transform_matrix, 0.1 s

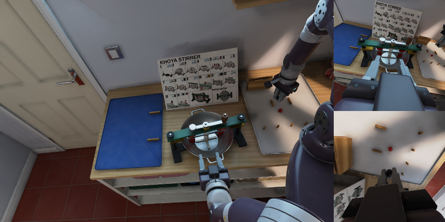R 112 -531 139, 0 -1 -100, -66 75 0, 17. L 381 -131 228, 29 -87 -40, -95 -32 0, 51. Base. Camera 339 147 937, 29 -52 -80, -95 -26 -18
right matrix: -0.749 -0.662 -0.004 0.112 -0.662 0.749 -0.007 -0.531 0.008 -0.003 -1.000 0.139; gripper: 0.017
left matrix: 0.126 -0.948 0.293 0.381 -0.379 -0.319 -0.869 -0.131 0.917 -0.001 -0.399 0.228; gripper: 0.051
base: 0.000 0.000 0.000

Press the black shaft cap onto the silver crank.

right matrix: -0.663 -0.748 0.001 0.145 -0.748 0.663 0.000 -0.515 -0.001 0.000 -1.000 0.163; gripper: 0.000
left matrix: 0.126 -0.948 0.293 0.381 -0.378 -0.319 -0.869 -0.131 0.917 -0.001 -0.399 0.228
